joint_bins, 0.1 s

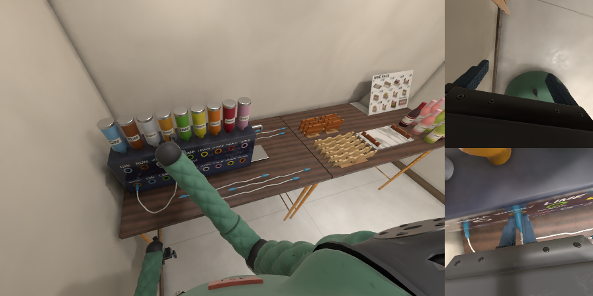R joints 14 -3 -33 117 -12 -102 28, 671 49 1002, 54 1 -84, 1 -100 0, 13. L joints -12 5 -7 79 4 -67 6, 440 243 429, 0 0 -100, 0 -100 0, 110. Torso joints 857. Base. Camera 136 -20 1617, 66 -19 -72, -28 -96 0

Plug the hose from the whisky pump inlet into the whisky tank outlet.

128 128 128 128 128 128 128 64 128 128 128 128 128 128 128 255 128 128 128 128
